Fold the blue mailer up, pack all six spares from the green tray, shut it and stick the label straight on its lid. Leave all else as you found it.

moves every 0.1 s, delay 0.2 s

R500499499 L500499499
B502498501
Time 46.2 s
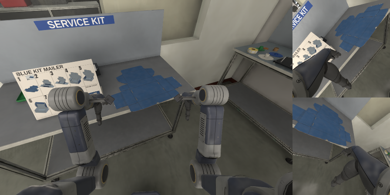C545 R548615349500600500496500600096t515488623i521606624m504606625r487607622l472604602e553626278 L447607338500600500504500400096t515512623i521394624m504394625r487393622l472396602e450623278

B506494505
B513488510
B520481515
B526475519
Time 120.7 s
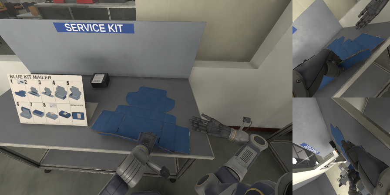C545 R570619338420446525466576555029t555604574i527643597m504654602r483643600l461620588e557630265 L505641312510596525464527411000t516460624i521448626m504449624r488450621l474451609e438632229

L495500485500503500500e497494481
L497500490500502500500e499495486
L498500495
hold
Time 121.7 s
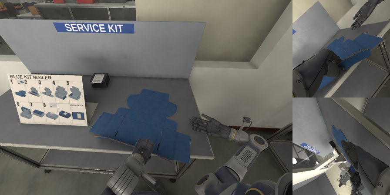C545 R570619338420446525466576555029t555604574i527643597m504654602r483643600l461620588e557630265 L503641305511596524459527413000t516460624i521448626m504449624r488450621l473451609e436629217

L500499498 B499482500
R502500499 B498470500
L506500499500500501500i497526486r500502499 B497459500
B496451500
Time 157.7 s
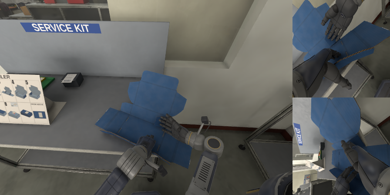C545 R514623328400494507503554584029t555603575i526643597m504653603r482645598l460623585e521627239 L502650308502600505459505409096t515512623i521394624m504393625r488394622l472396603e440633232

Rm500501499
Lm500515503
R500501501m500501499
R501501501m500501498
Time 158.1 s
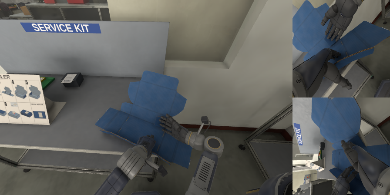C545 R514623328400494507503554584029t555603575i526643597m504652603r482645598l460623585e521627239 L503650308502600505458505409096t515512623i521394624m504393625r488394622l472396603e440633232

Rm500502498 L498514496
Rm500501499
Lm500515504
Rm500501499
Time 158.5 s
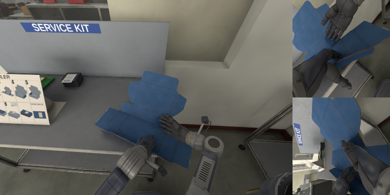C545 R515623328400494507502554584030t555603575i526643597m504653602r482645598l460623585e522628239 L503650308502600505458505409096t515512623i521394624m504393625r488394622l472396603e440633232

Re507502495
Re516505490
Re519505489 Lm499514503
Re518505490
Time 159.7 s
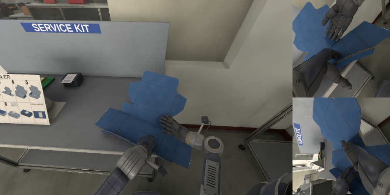C545 R515623328400494507503554584030t555603575i526643597m505654601r482645598l460623585e537631232 L503650308502600505459505409096t515512623i521394624m504394625r488394622l472396603e440633232

Re510500497
Rm500499500 Lm500514502
Re509500497
Rm501500500e511501497
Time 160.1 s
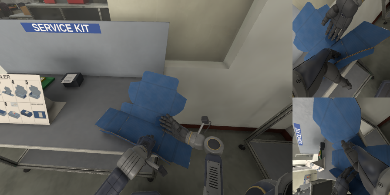C545 R515623328400494507503554584030t555603575i526643597m504654602r482645598l460623585e541631230 L503650308502600505459505409096t515512623i521394624m504394625r488394622l472396603e440633232

Rm501499501e510501497 L497514495
Re509500498
Rm500501500e509499498
Rm500501500e510499498 Lm500514503
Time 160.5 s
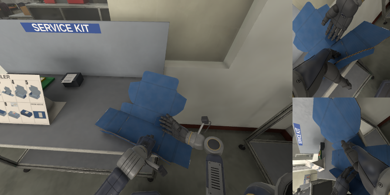C545 R514623328400494507503554584029t555603575i526643597m504652603r482645598l460623585e545631229 L502650308502600505459505409096t515512623i521394624m504394625r488394622l472396603e440633232

Rm500502498e510500497
Re510500498
Re510499498
Rm499502498e511499498
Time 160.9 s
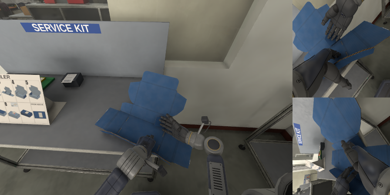C545 R515623328400494507503554584029t555603575i526643597m505652604r482645598l460623585e549631228 L502650308502600505458505409096t515512623i521394624m504393625r488394622l472396603e440633232

Re512499498
Rm499502497e513499498
Rm500499500e514498498 Lm499515504
Rm500500499e516497498
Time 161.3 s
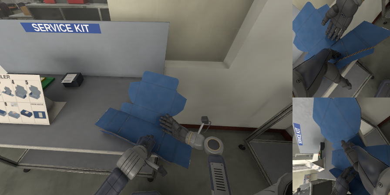C545 R514623328400494507502554584030t555603575i526643597m504654602r482645598l460623585e554631227 L502650308502600505459505409096t515512623i521394624m504393625r488394622l472396603e440633232

Re517497498
Re519497498
Re521496499
R501499498500499500500m499500500e519495498 Lm500515503
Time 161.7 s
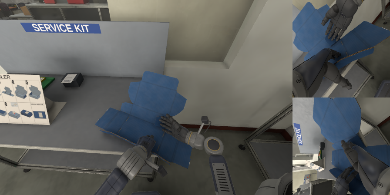C545 R514623328400494506502554584030t555603575i526643597m504653602r482645598l460623585e561630226 L502650308502600505458505409096t515512623i521394624m504393626r488394622l472396603e440633232

R503497492500497499500m500500501
R506496486501494497500
R509495481502491496500m501500500 Lm500515502
R513497479502489496500m500501498
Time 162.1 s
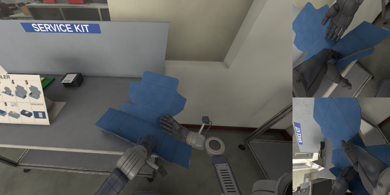C545 R515622326400495504501554584030t555603575i526643597m504653602r482645598l460623585e568628225 L502650308502600505458505409096t515512623i521394624m504393626r488394622l472396603e439632232

R518498478503487496500m500500499
R522501480504487496500e505500504
R525503482504488496500e514497504
R524503482503489496500e515495501
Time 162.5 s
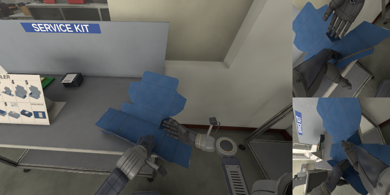C545 R521621317401502489491551586030t555603575i526643597m505654601r482645598l460623585e569627224 L502650308502600505459505409096t515512623i521394624m504394625r488394622l472396603e440633232

R521502481503492497500e512494496
R519502479503494497500
R518503475503495497500
R515504473502496498500 L497510495
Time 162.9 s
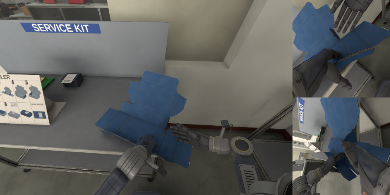C545 R532622308404508474481547586030t555603575i526643597m505653601r482645598l460623585e575625223 L502650308502600505459505409096t515512623i521394624m504394625r488394622l472396603e439633232

R511504473502497498500 L495504494494500502500
R506504471502498498500 L492499495495501502500m499515503
R502503468502499498500 L486496497494501503500
R499503467502499498500 L479496502494500502500m499508501
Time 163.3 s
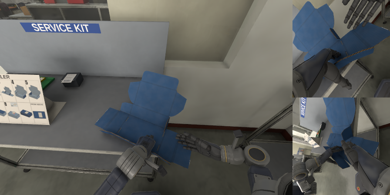C545 R539624296406513469478545587030t555603575i526643597m505653601r482645598l460623585e576621214 L502650307501600504458504409096t515512623i521394624m504395626r488394622l472396603e439632232

R499502467502499498500 L472497508m500502500
R498503468502500498500 L468498511m500496499
R495504469e487477470 L466499512m501489498
R491504470501500499500e484476472 L466500514m500489498
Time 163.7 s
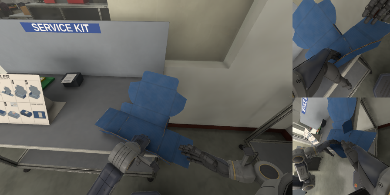C545 R540625282407517468478543588030t555603575i526643597m505653601r482645598l460623585e571614201 L493648309499600498458498409096t515512623i521394624m503407628r488394622l472396603e441633231

R487504471502500498500e474480475 L466500515m500492498
R483504475502501498500e472482479 L470502514500500501500m500496499
R480504481e477482483 L477504512499500501500
R478504491500500499500 L485505508
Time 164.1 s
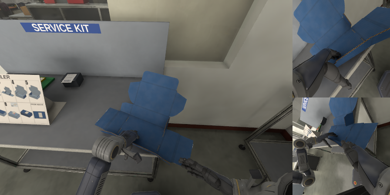C545 R536628268407520470480541589030t555603575i526643597m505653601r482645598l460623585e562604188 L479648315499600498458497409096t515512623i521394624m504395626r488394622l472396603e443632230

R478504502500500499500 L493505505499500501500
R481503507 L497505503
R484502508
R489501507 Lm498499501
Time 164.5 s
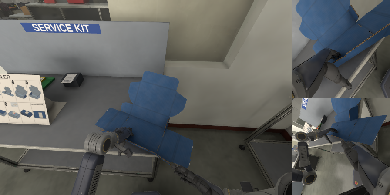C545 R527629265407521471481541589030t555603575i526643597m505653601r482645598l460623585e555599184 L472649319498600497457497410096t515512623i521394624m505394625r488394622l472396603e444633232

hold
R499500501 Lm497498501
hold
hold
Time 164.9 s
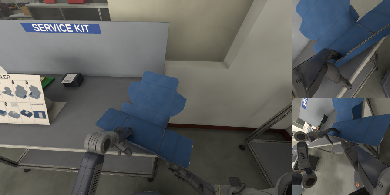C545 R522630267407521471481541589030t555603575i526643597m504653601r482645598l460623585e555601185 L472649320498600498457497410096t515512623i521394624m505395625r488394622l472396603e444633232

L499506500
L499508500m497498500
L499509499
L499510499m497497501
L498510500
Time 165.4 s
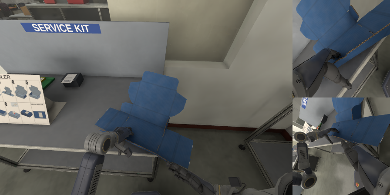C545 R522630267407521471481540590030t555603575i526643597m504653601r482645598l460623585e555600185 L472649320498600499457498410096t515512623i521394624m505395625r488394622l472396603e444633232

L498510500
L498511500
Lm497496501
hold
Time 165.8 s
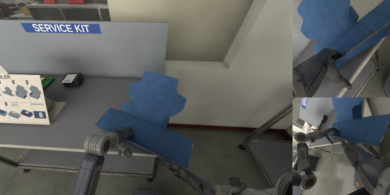C545 R522630267407521471481540590030t555603575i526643597m504653601r482645598l460623585e555600185 L472650320499600500457499410096t515512623i521394624m504395625r488394622l472396603e444633231

hold
L499511501
L500511503
L501511505m497495501
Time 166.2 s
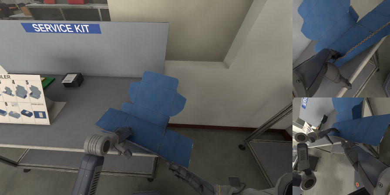C545 R522630267407521471481540590030t555603575i526643597m504653601r482645598l460623585e555600185 L472650320499600500457500410096t515512623i521394624m504395625r488394622l472396603e444632231

L502511508m497493500
L503511510
L503512511m497487499
L503511509m497487499
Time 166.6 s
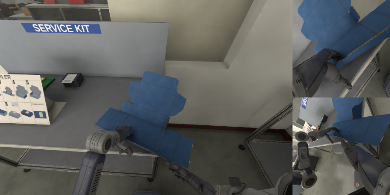C545 R522630267407521471481540590030t555603575i526643597m504653601r482645598l460623585e555600185 L473649323499600501457500410096t515512623i521394624m504400626r488394622l472396603e444633233

L503511506m498486499
L502511504m498486499
Lm499487499
L501510501m500487499
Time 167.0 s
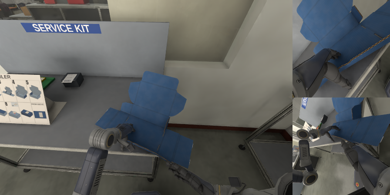C545 R522630267407521471481540590030t555603575i526643597m504653601r482645598l460623585e555600185 L474650326499600500457500409096t515513623i521394624m502396625r488394622l472396603e444633237

hold
Lm501494499
Lm502499500
Lt499499500m502501500
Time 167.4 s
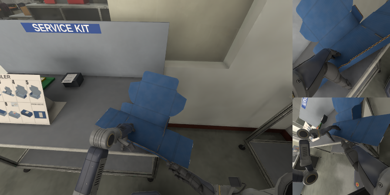C545 R522630267407521471481540590030t555603575i526643597m504653601r482645598l460623585e555600185 L474650326499600500458499409096t515513623i521394624m502385624r488394622l472396603e444633237

Lm502503501
Lm502504501
L501509500m502505501
L502510502m502507502
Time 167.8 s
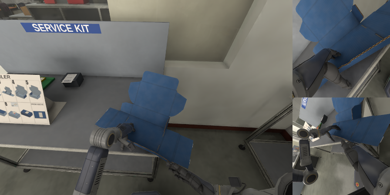C545 R522630267407521471481540589030t555603575i526643597m504653601r482645598l460623585e555600185 L474650326498600499458499409096t515512623i521394624m503386624r488394622l472396603e444633238

L503510503m503507502
L503511504m503507502
L503511504m503506502
L504511504
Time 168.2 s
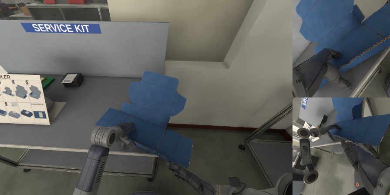C545 R522630267407521471481540590030t555603575i526643597m504653601r482645598l460623585e555600185 L475650328498600500458499409096t515512623i521394624m503391624r488394622l472396603e444633239

L503511503m502502502
Lt500499500m502499502
Lt500498500m502497502
L502511498m502495502
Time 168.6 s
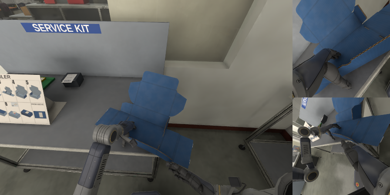C545 R522630267407521471481540590030t555603575i526643597m504653601r482645598l460623585e555600185 L475650330498600500458499409096t515512623i521394624m504399625r488394622l472396603e444633242

Lm502494501
Lt500499500m502493501
Lt500498500m502492500
Lm502491500
Lt500498500m502490500
L502511499t500499500m502489500
Lm501488500
hold
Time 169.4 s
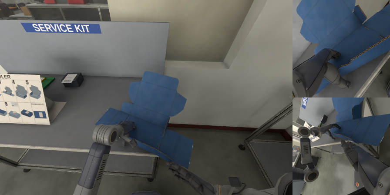C545 R522630267407521471481540590030t555603575i526643597m504653601r482645598l460623585e555600185 L475649330498600501458500409096t516508623i521394624m504398626r488394622l472396603e444633242

Lm501487499
hold
Lm501487498
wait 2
Lm501496500
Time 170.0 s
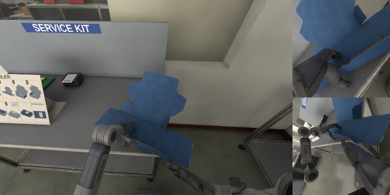C545 R522630267407521471481540590030t555603575i526643597m504653601r482645598l460623585e555600185 L476650329499600500458500409096t515508623i521394624m505391625r488394622l472396603e444633241

Lm500498500
Lm500499501
Lm500501501
L501510499m500502501
Lm500503501
L501510499m500504501
Lm500505502
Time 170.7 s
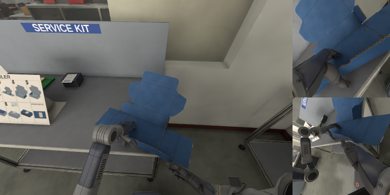C545 R522630267407521471481540590030t555603575i526643597m504653601r482645598l460623585e555600185 L476650329499600500458499409096t515508623i521394624m504388624r488394622l472396603e444633241

Lm500505502
Lm500506502
L500511498m500507502
Lm500508503
Lm500508503
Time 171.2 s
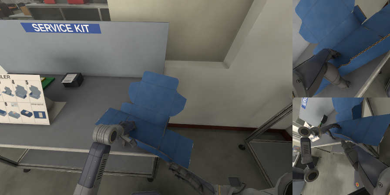C545 R522630267407521471481541589030t555603575i526643597m504653601r482645598l460623585e555600185 L476650330499600500458499409096t515508623i521394624m504389624r488394622l472396603e444633242

Lm500509503
Lm500510503
Lm500511503
Lm500511503
Lm500512503
Lm500513503
L500511497
Lm500514503
Lt501500500
Lm500515503
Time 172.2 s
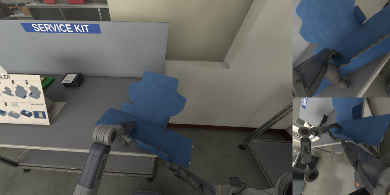C545 R522630267407521471481541589030t555603575i526643597m504653601r482645598l460623585e555600185 L476650330499600501458500409096t515508623i521394624m504391625r488394622l472396603e444633241

hold
Lm500515503
R499501504 Lm500516502
R500501509
R502501514501500500500
R505500518 Lt500500501m500517503
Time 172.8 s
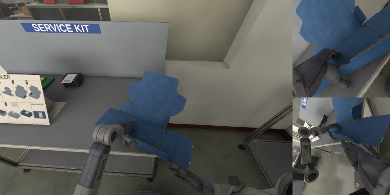C545 R522630268407521471481541589030t555603575i526643597m504653601r482645598l460623585e555601185 L476650330499600501457500410096t516508623i521394624m504391625r488394622l472396603e444633241

R507499520
R509498522500499500500
R508498523500498500500m500501500 Lm500517503
R505498524500497500500m500501500 Lt499499500
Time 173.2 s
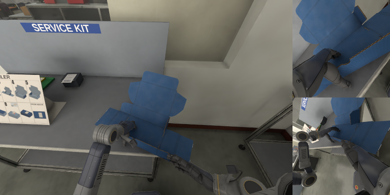C545 R525630276407521471481540590029t555603575i526643597m504653602r482645598l460623585e558608191 L476650330499600501457500410096t516509623i521394624m504392625r488394622l472396603e444633241

R500499525500495500500 Lm500518502
R495499525501494500500
R490499524501493500500m501501498
R487499522500491500500m502502498 Lm501518503
